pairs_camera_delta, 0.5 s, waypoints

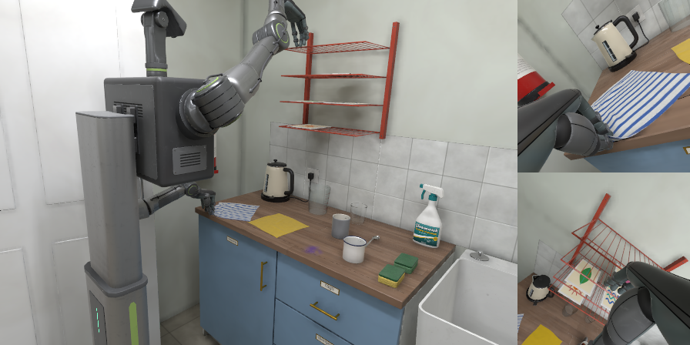R 131 -575 1433, -3 97 24, 70 -15 69, 114, tips 18 -13 147, 25 124 148, 5 125 149, -15 125 145, -33 123 122. L -250 203 1716, 9 87 48, -42 47 -78, 0, tips 17 -48 150, 25 -61 150, 5 -59 150, -15 -57 145, -33 -60 130. Camera 1497, 3 -97 -24

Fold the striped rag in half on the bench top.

R: position x=+1 y=+0 z=+1 rotation rx=+0.1 ry=+0.0 rz=+0.0 | L: position x=+49 y=-20 z=+27 rotation rx=-10.0 ry=-5.8 rz=+6.4 thumb thumb_x=+3 thumb_y=-23 thumb_z=-8 index index_x=-1 index_y=+9 index_z=-4 middle middle_x=+1 middle_y=+6 middle_z=-3 ring ring_x=+0 ring_y=+0 ring_z=+0 little little_x=+0 little_y=-1 little_z=+0
